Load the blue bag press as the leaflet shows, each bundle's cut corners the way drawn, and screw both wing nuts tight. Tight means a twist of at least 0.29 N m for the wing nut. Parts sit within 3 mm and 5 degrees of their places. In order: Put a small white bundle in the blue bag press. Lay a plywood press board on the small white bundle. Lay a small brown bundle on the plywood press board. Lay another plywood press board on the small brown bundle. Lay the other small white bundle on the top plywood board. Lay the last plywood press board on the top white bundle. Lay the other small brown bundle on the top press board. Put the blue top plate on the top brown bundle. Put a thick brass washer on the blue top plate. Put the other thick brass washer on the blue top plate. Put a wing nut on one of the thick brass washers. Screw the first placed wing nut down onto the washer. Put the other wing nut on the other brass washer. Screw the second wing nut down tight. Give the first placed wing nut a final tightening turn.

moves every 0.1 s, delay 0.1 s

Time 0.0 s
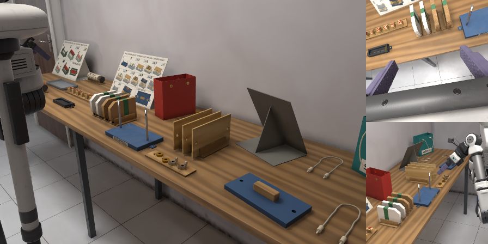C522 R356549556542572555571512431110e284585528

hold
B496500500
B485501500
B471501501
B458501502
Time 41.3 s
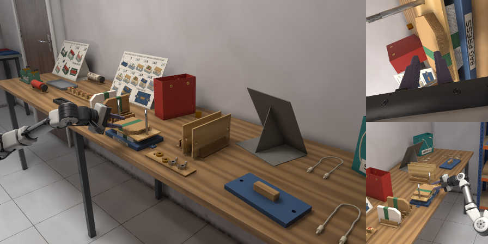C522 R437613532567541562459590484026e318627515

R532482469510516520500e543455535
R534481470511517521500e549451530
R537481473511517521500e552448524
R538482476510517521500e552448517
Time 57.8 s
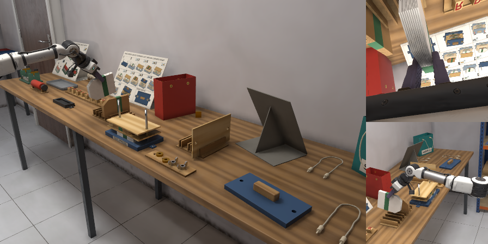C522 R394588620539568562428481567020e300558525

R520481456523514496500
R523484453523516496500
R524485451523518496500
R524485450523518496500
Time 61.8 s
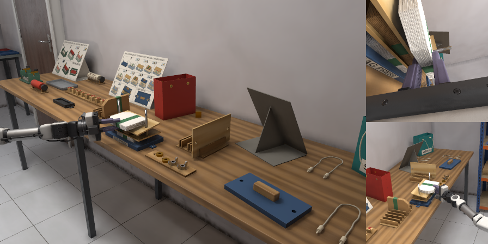C522 R433617533598498521498400497020e287619505

hold
hold
R499511499
R495511497496497505500
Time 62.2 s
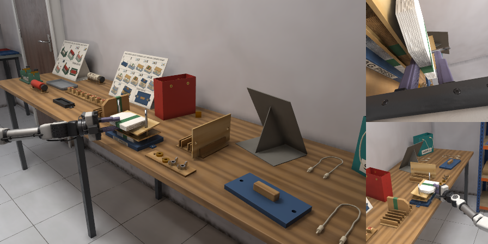C522 R433616533598497521498400496027e287620505

R491511493494493508510
R486507490493488511500
R486498489493483512500e497462520
R493495493492479514500e515462531
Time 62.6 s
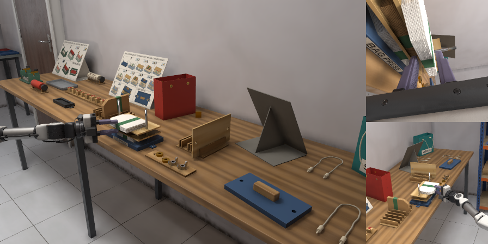C522 R429619531594509534508400504033e284610508

R500493498491477515500
R503491501492477515500
R503491501493480514500
R505493503495486509500
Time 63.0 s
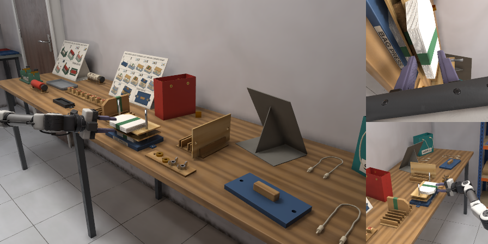C522 R428615530574531559524405520037e300599523

R507496505497493504500
R508498506499497502500
R507499506
R504500504
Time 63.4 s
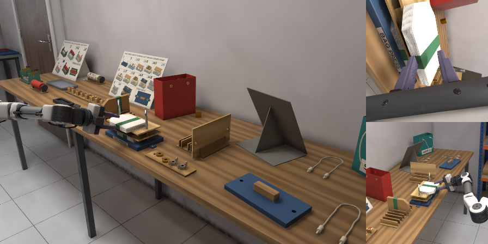C522 R431613532566538565528407526037e308598526

hold
hold
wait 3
R500501500
hold
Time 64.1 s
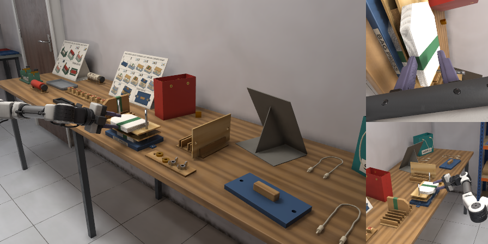C522 R432614533566538565528407526037e308598526

hold
hold
R502500502
R505500505
R508500508
